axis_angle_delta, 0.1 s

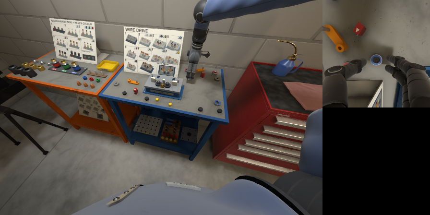R 828 -272 47, 0 0 -100, -93 37 0, 52, tips 0 -38 177, 15 36 178, -15 36 178. Base. Camera 133 -11 536, 63 -4 -77, -7 -100 0

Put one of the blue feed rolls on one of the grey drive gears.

position: 0.1 0.0 -1.5; gripper: 5.1; thumb: 0.0 0.0 0.0; index: 0.0 0.0 0.0; middle: 0.0 0.0 0.0
base: 0.0 0.0 0.0
